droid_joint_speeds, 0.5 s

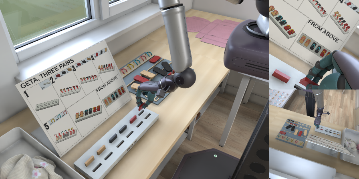R joints -21 79 21 117 33 -72 -4, 402 216 73, 20 9 -98, 98 -9 19, 3, tips 15 36 125, 25 54 126, 7 55 126, -10 42 56, -22 42 51. Torso joints 865. Base. Camera 58 839 703, 41 -67 -61, -85 -52 0

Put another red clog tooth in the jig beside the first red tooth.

[-0.01, 0.05, -0.02, -0.04, -0.04, -0.02, 0.02, 1.00, 0.000, 0.000, 0.000, 0.000, 0.000, 0.000, 0.000, 0.000, 0.000, 0.000, 0.000, 0.000, 0.000, 0.000, 0.000, 0.000, 0.000, 0.000, 0.000]
